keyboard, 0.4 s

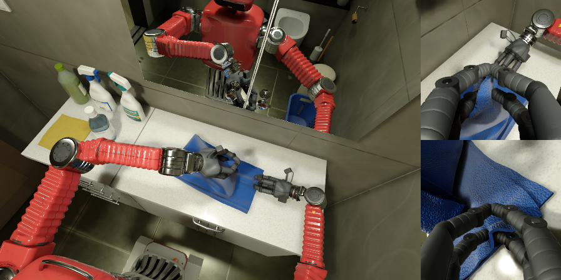R 247 891 301, -75 49 44, 65 65 40, 0, tips 18 -4 147, 18 5 148, -18 8 146, -18 -8 146. L 112 680 290, 80 56 22, 26 0 -96, 0, tips 18 4 147, 18 -6 148, -18 -9 148, -18 7 148. Camera 922, 4 87 49, 100 -5 0

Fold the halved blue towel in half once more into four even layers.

R> a1 r1 s1
